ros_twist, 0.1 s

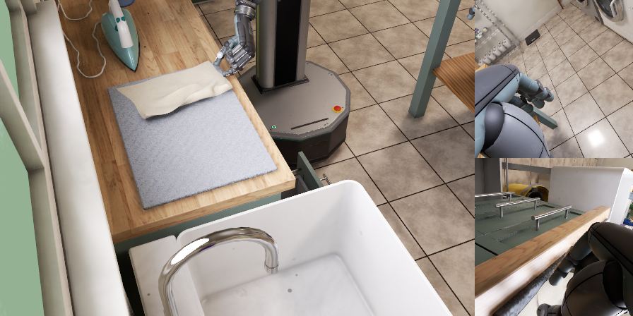R 476 -473 895, 9 -82 -56, 92 29 -28, 14, tips 18 34 148, 18 80 150, 8 52 89, -12 48 78, -26 47 70. L 729 266 1005, 0 0 -100, -100 0 0, 114, tips 18 13 147, 25 -124 148, 5 -124 149, -15 -125 145, -33 -123 122. Camera 1721 -848 1879, -64 21 -73, 34 94 -3

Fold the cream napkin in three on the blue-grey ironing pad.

right_twist: {linear: {x: 0.041, y: -0.073, z: 0.021}, angular: {x: 0.38, y: -0.14, z: -0.21}}
right_gripper: {position: 0.015}
right_thumb: {thumb_x: 0.000, thumb_y: 0.000, thumb_z: 0.000}
right_index: {index_x: 0.005, index_y: -0.020, index_z: -0.001}
right_middle: {middle_x: 0.000, middle_y: 0.000, middle_z: 0.000}
right_ring: {ring_x: 0.000, ring_y: 0.000, ring_z: 0.000}
right_little: {little_x: 0.000, little_y: 0.000, little_z: 0.000}
left_twist: {linear: {x: 0.000, y: -0.001, z: 0.000}, angular: {x: 0.00, y: 0.00, z: 0.00}}
left_gripper: {position: 0.114}
left_thumb: {thumb_x: 0.000, thumb_y: 0.000, thumb_z: 0.000}
left_index: {index_x: 0.000, index_y: 0.000, index_z: 0.000}
left_middle: {middle_x: 0.000, middle_y: 0.000, middle_z: 0.000}
left_ring: {ring_x: 0.000, ring_y: 0.000, ring_z: 0.000}
left_little: {little_x: 0.000, little_y: 0.000, little_z: 0.000}
